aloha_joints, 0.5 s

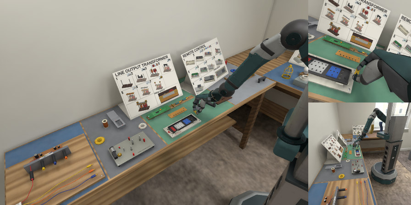R joints -86 48 105 -15 31, 73 611 59, -30 17 -94, 48 88 0, 8, tips 15 31 124, 15 65 125, 6 43 67. Torso joints 646. Base. Camera -709 242 785, 59 52 -61, 62 -78 -6
[-1.500, 0.840, 1.834, -0.258, 0.541, 0.08, 0.015, 0.031, 0.124, 0.015, 0.065, 0.125, 0.006, 0.043, 0.067, 0.646, 0.000, 0.000, 0.000]

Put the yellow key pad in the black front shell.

[-1.498, 0.839, 1.834, -0.257, 0.539, 0.05, 0.016, 0.034, 0.123, 0.016, 0.063, 0.125, 0.006, 0.043, 0.068, 0.646, 0.058, 0.003, 0.096]
